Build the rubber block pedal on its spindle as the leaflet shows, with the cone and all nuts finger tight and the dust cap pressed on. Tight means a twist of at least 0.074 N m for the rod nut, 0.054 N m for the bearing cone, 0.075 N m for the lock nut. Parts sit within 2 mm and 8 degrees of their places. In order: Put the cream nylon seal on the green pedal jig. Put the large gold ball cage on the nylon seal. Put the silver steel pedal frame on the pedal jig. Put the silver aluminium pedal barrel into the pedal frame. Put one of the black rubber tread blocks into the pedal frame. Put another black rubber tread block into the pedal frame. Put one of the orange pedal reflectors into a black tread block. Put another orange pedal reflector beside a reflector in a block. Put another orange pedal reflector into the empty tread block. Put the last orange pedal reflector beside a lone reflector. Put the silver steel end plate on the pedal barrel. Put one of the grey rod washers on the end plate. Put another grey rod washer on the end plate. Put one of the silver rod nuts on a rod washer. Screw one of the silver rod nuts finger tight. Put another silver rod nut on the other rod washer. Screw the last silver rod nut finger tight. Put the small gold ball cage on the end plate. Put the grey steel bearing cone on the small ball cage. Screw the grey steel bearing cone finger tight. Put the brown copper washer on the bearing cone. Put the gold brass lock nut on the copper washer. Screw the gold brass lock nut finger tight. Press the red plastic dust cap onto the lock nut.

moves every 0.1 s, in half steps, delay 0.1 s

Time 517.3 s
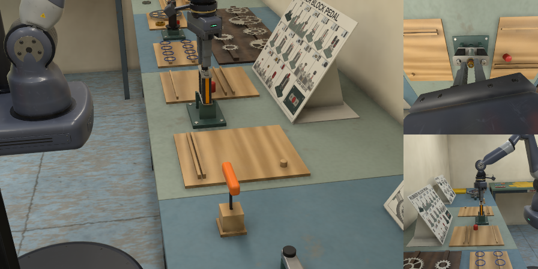C528 R500611557500600500458500591022e431504544

hold
hold
hold
R499500498500496500500
R499500498500478500500
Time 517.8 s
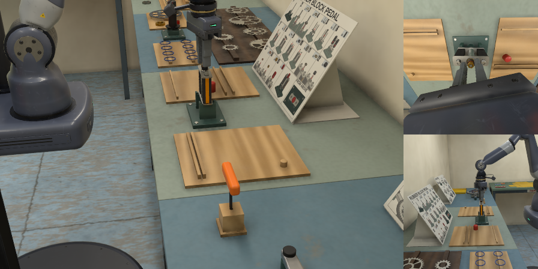C528 R499611557500600500457500591020e431504544

R499500498500454500500
R499498498500426500500
R499498498500406500500
R499500498500398500500
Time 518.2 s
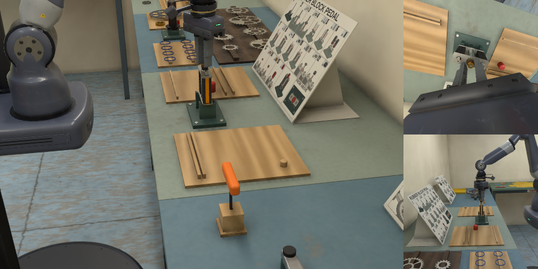C528 R499611557500600500429500571020e431504544

R500500500500394500500
R500498500500394500500
R499498498500394500500
R499500498500396500500
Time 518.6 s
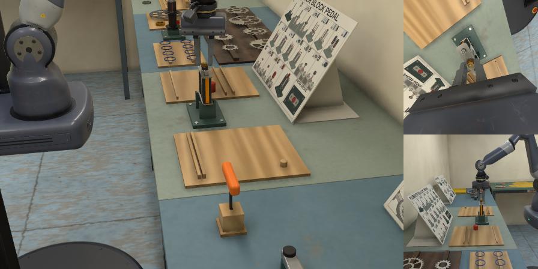C528 R500611557500600500400500499020e431504544

R499500498501396502500
R499500498501394502500
R499500498500394500500
R498500501500394500500
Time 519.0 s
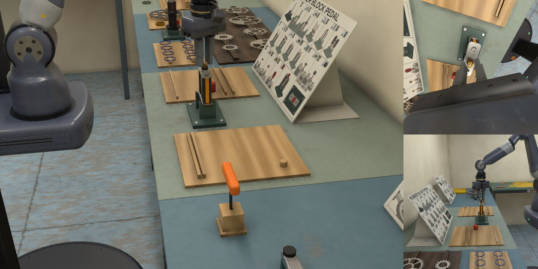C528 R500611557500600500431500428020e432504544

R498498501500394500500
R499498498500396500500
R498500497500394500500
R498500497500394500500
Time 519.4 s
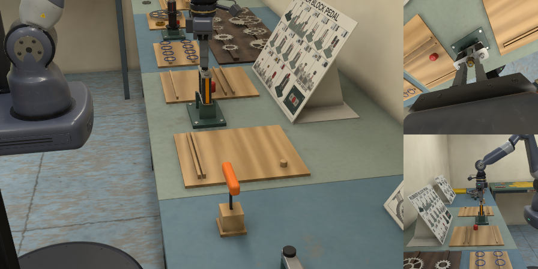C528 R499611557500600500495500400020e432504544

R501498497500394500500
R500498500500396500500
R500500500500394500500
R499500498500394500500
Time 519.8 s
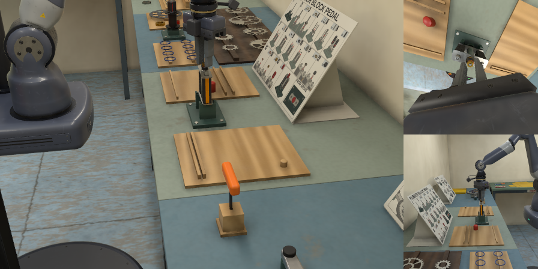C528 R500611557500600500575500434020e432504544

R499500498500394500500
R499498498500396500500
R500498500500396500500
R500498500500396500500
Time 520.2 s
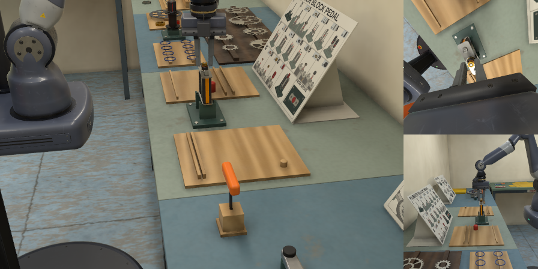C528 R500611557500600500600500509020e432504544

R499500498500398500500
R499500498500416500500
R499498498500440500500
R499498498500468500500
